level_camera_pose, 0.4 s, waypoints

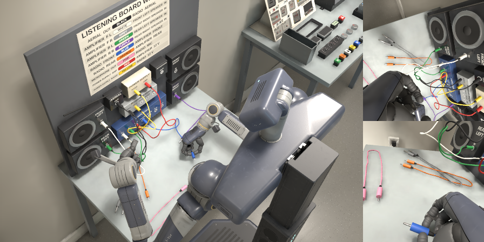R 78 1531 1004, 6 91 -40, -97 -4 -23, 1, tips 18 35 105, 19 57 107, 7 46 62, -10 43 56, -22 42 51. L -145 1166 805, 30 15 94, 38 -93 3, 12, tips 18 -28 106, 18 -67 108, 7 -44 74, -10 -40 66, -21 -39 59. Base. Camera 1571, 2 79 62, 100 -2 0
R520883501506591460403496477001t500500500i500500500m500500500r500500500l500500500 L464791451530515594538407503012t500500500i500500500m500500500r500500500l500500500 B500500500

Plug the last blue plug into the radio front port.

R520876486504588454400506505000t501514492i503486491l501499501 Li500500499
